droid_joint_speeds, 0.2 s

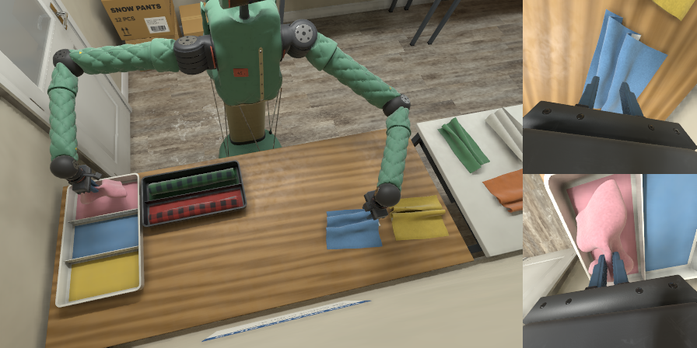R joints 103 105 -108 108 -95 85 -86, 478 -778 151, 0 0 -100, 100 0 0, 12. L joints 59 51 -57 93 71 -99 126, 827 384 125, 0 0 -100, 100 1 0, 38. Torso joints 689. Base. Camera 1080 -156 1272, -42 9 -90, 21 98 1

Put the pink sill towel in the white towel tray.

[-0.07, -0.02, -0.06, -0.07, -0.01, -0.13, -0.05, 0.93, 0.00, 0.00, 0.00, 0.00, 0.00, 0.00, 0.00, 0.66, 0.000, 0.000, 0.000, 0.00]
